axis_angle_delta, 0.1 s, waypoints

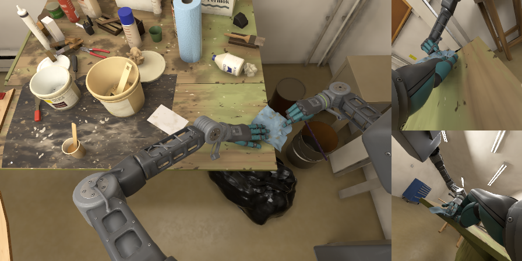R 514 -147 817, -22 74 -63, -17 61 77, 0, tips 12 47 121, 16 57 126, 7 45 63, -10 43 56. L 486 27 769, 12 -14 -98, -5 99 -15, 31, tips 56 -104 74, 26 -144 96, 2 -156 99, -18 -145 97. Base. Camera 145 215 1587, 46 -3 -89, -13 -99 -4

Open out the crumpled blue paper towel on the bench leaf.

right position: 0.4 -1.3 0.5; rotation: -0.12 -0.27 -0.95 0.9; thumb: 0.8 2.8 -1.7; index: 0.8 -3.8 -2.3; middle: 0.0 0.0 0.1; ring: 0.0 -0.1 0.0
left position: -0.6 1.3 -1.9; rotation: 0.96 0.23 -0.14 4.2; gripper: 1.6; index: 0.4 1.7 1.5; middle: 0.5 3.1 2.5; ring: 0.0 0.1 0.1
base: 0.0 0.0 0.0
